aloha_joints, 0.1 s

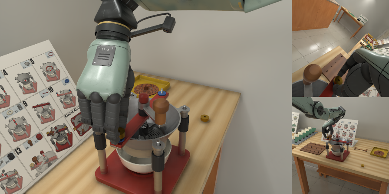R joints -6 48 36 35 -96 -108, 671 174 189, 0 0 -100, -41 91 0, 12, tips 19 33 148, 21 76 150, 8 52 89, -13 48 80. Torso joints 840. Base. Camera 387 444 482, 54 -68 -50, -79 -61 -2
[-0.106, 0.841, 0.623, 0.612, -1.674, -1.886, 0.11, 0.019, 0.033, 0.148, 0.021, 0.076, 0.150, 0.008, 0.052, 0.089, -0.013, 0.048, 0.080, 0.840, 0.000, 0.000, 0.000]

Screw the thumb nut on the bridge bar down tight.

[-0.092, 0.732, 0.835, 0.638, -1.652, -1.693, 0.00, 0.020, 0.041, 0.147, 0.022, 0.070, 0.148, 0.008, 0.052, 0.087, -0.013, 0.048, 0.078, 0.840, 0.000, 0.000, 0.000]
